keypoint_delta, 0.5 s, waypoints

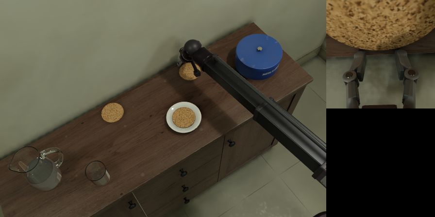R -19 1269 977, -22 91 36, -86 0 -52, 35. Camera 1286, -8 86 50, 100 9 0

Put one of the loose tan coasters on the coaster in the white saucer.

R507500488501500500501500500
